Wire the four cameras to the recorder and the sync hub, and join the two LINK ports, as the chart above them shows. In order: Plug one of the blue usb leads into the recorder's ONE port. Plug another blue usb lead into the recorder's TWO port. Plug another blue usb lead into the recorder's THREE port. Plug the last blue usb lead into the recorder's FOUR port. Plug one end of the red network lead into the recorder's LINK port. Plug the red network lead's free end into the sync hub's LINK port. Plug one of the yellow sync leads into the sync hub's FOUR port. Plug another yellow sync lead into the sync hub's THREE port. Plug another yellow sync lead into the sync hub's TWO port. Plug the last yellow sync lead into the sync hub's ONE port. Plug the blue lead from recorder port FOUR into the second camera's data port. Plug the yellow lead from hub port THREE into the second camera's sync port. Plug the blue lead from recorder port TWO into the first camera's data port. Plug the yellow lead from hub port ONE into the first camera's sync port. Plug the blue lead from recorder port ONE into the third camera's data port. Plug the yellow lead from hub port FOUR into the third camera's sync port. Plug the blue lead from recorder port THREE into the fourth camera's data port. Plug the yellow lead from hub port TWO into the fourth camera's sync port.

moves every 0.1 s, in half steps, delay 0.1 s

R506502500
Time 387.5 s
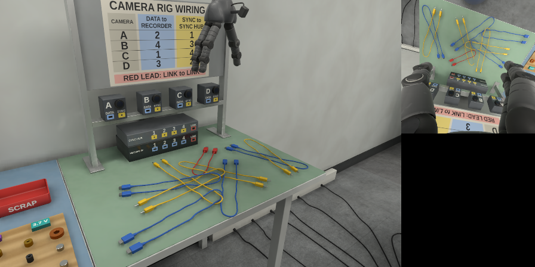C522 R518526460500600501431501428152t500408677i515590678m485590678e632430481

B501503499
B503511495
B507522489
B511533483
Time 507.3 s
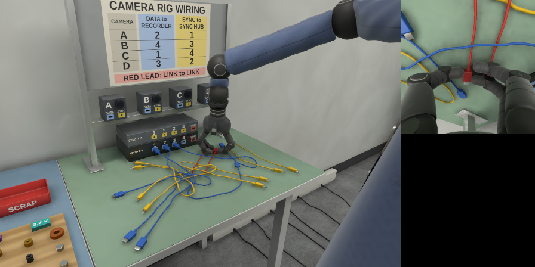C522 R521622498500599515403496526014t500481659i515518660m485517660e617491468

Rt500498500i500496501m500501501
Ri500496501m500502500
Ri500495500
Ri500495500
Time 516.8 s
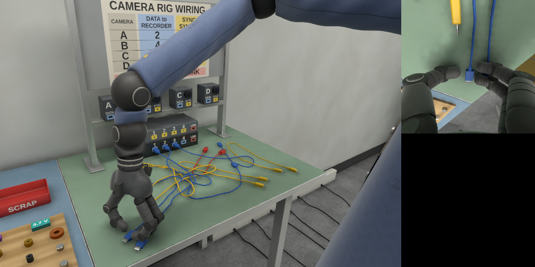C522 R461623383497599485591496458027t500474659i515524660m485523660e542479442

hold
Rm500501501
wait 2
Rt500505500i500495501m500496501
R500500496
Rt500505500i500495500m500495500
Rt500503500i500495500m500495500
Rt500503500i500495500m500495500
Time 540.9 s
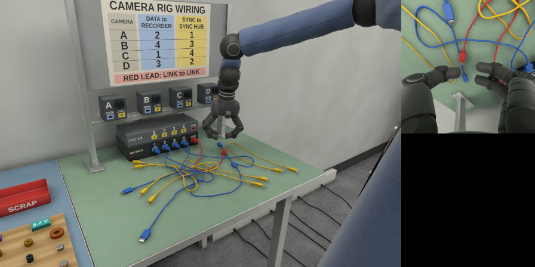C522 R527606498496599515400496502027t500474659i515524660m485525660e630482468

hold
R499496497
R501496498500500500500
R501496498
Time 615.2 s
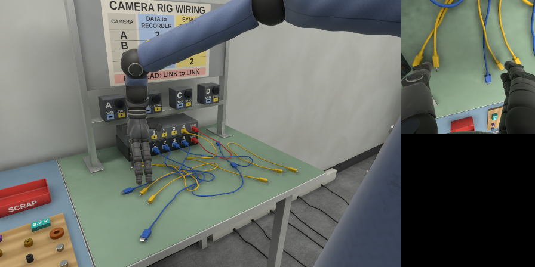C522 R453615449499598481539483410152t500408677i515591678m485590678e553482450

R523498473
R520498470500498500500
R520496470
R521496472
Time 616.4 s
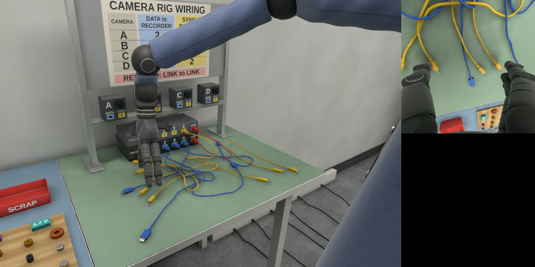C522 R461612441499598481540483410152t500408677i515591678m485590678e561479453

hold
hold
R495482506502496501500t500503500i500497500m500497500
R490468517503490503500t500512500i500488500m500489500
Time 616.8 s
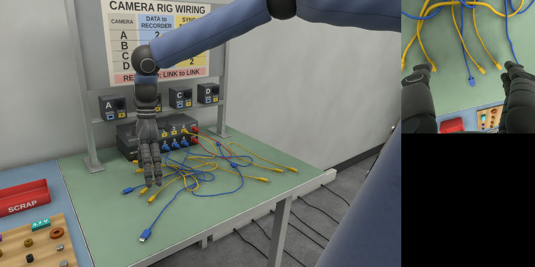C522 R461611441499598481540483410152t500408677i515590678m485590678e561479453

R487468529505480509500m500489500
R483480538508470512500t500510499i500489499m500490499
R479490545509466513500t500508499i500489499m500490499
R480500544508466512500t500507500i500489500m500489500
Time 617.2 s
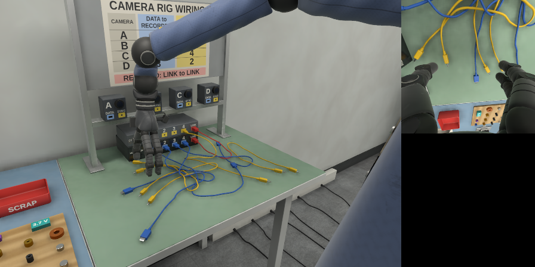C522 R457606450495599485559491420128t500423677i515574678m485574678e560473452

R483508536506474511500t500506500i500488500m500488500
R487514529505484509500t500506500i500487500m500488500
R493510515503492503500t500507500i500488500m500488500
R497502503t500508500i500488500m500488500
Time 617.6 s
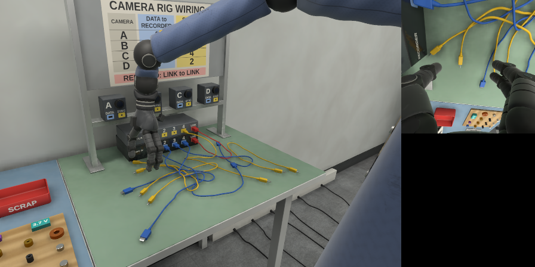C522 R454609457492599486570496429105t500431677i515558678m485559678e559474452

Rt500509500i500488499m500488500
Rt500509500i500488495m500488496
Rt500509500i500488489m500488490
Rt500509500i500486484m500487483
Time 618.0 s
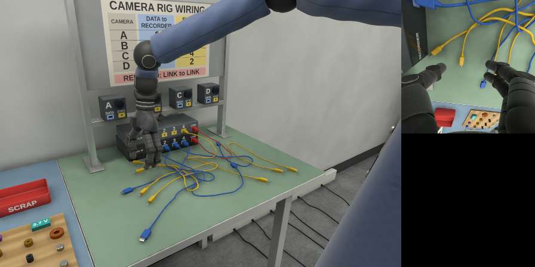C522 R454609457492599487570496429082t500441677i515545675m485546676e559474452

Rt500509500i500488488m500488487
Rt500512493i500490493m500489492
Rt500512489i500491498m500490498
Rt500512484i500494499m500494499
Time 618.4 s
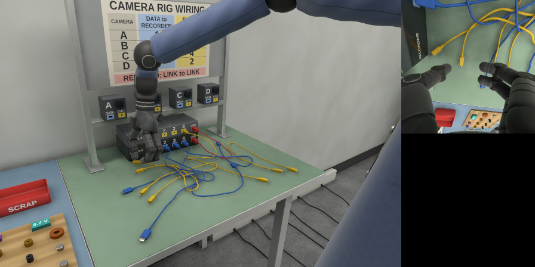C522 R454609457492599487570496429053t500455673i515530660m485530661e559474452

Rt500512488i500495500m500495500
Rt500509493i500496500m500495500
Rt500507498m500496500
Rt500505500
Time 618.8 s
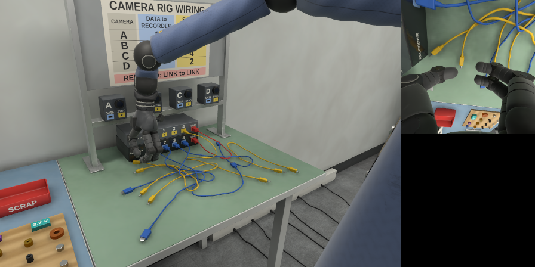C522 R454609457491599487570496429030t500470658i515523660m485523660e559474452

Rt500505500
R498502499500502500500
R495520511500506500500t500501500
R493540519500510500500t500501499i500499499m500499499
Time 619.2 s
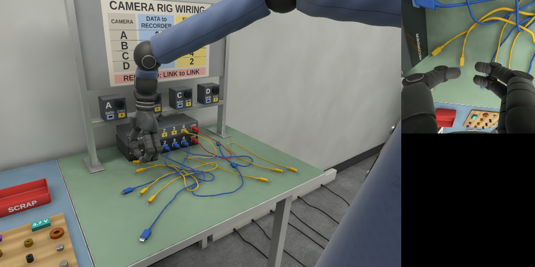C522 R453611458491599487569496428025t500474659i515522660m485522660e559476452

R495550515500508500500t500504498i500496498m500496498e482542496
R496548509502504501500t500501500i500499500m500499500
R499538502502502501500t500503500i500498500m500499500
R499524497t500500501i500502501m500502501
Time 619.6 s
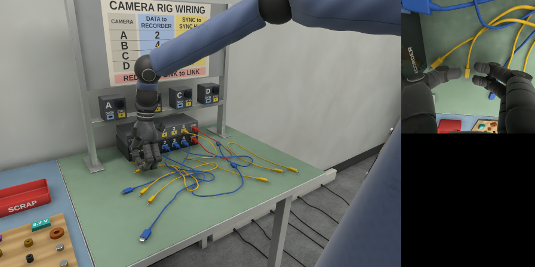C522 R453622461491599487566496425021t500476658i515520659m485520659e556483452

hold
hold
hold
hold
Ri500501501
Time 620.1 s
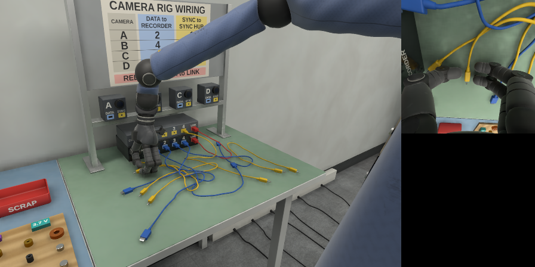C522 R453623461491599487566496425022t500476658i515521660m485521660e556484452

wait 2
Rt500505500i500496500m500495500
R500496496
Rt500505500i500496500m500495500
Rt500503500i500496500m500495500
Rt500503500i500496500m500495500
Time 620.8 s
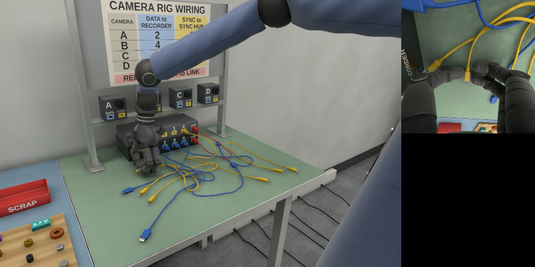C522 R453623460491599487566497425012t500482658i515517660m485516660e556484452

Rt500503500i500496500m500495500
Rt500501500i500496500m500499500
Rt500498500i500496501m500501500
Ri500496501
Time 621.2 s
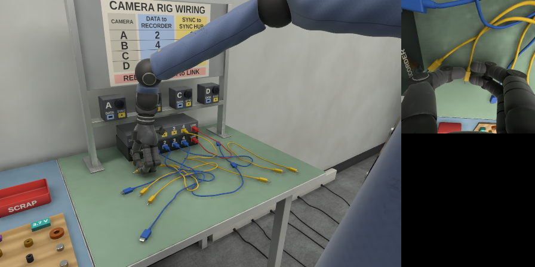C522 R453623460490599487566497425007t500483659i515512660m485513660e556484452

Ri500495500
Ri500495500
Ri500495500
Rt500507497i500496498m500495498
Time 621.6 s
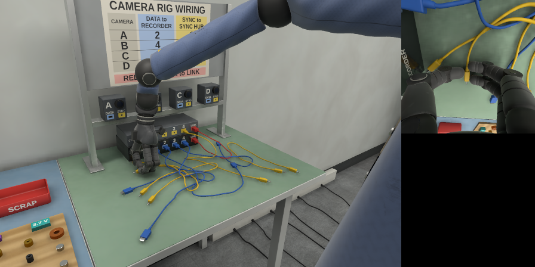C522 R453623460491599487566497425007t500481659i515507661m485514660e556484452

Rt500513493i500492494m500490495
Rt500518490i500488492m500486493
hold
R499496497
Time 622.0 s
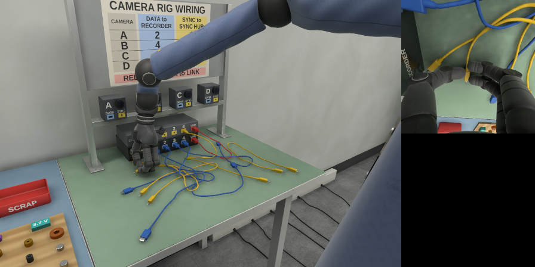C522 R453623461491599487566497425003t500484659i515507660m485512659e556484452

R499490497t500517490
R501480494i500487492m500487493
R503472493
R506466492
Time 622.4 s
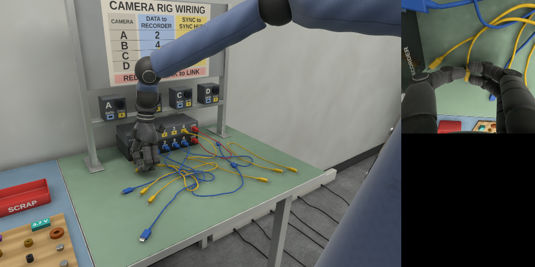C522 R453619460490599487566497425003t500484659i515508660m485512660e557482452

R506464492
R503474493
hold
hold
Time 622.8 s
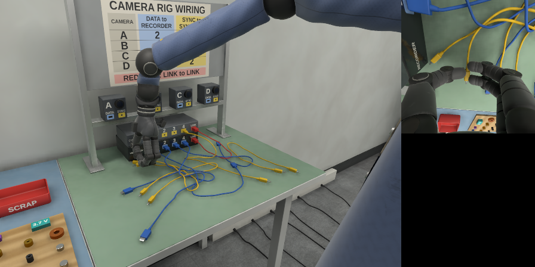C522 R454615459490599487566497425003t500484659i515508660m485512660e559479452

hold
R511476501502512501500
R522454506504526502500
R536450512507542503500e560476523
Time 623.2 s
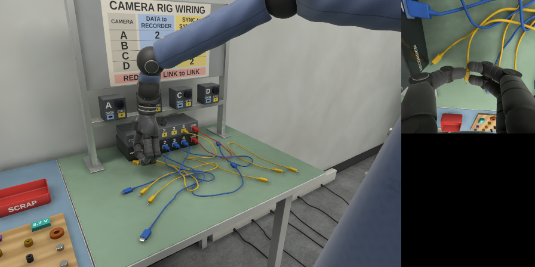C522 R456610460489599489558498419003t500484659i515508660m485512660e564476454

R548460515509556504500
R554466520510568502500
R555472523511574501500
R555480525512578499500e538500513
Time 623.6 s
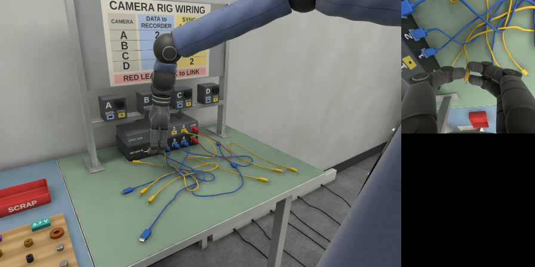C522 R465604464484599502521505402003t500484659i515508660m485512660e576473459

R554484527512580497500e519500507
R552486530513580495500e502500501
R552488535512580492500e490504498
R550492540510576492500e478506494
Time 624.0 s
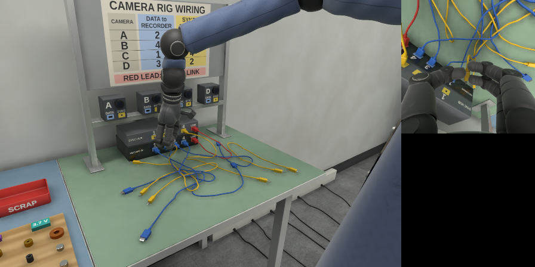C522 R479600472494598520456515411003t500484659i515508661m485512660e583473461

R547496546509572489500
R537502550509562491500e461508489
R522506552506548492500e453494483
R507510552503528493500e455498484
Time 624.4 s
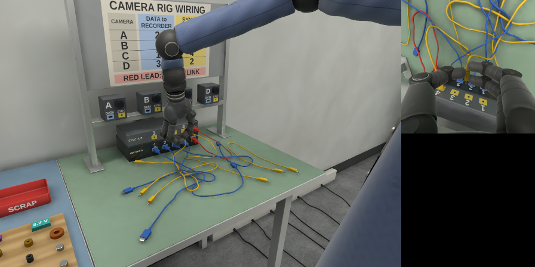C522 R488601484510597524422522441003t500484659i515508661m485512660e577472459

R493508545e469510490
R492506527
hold
hold
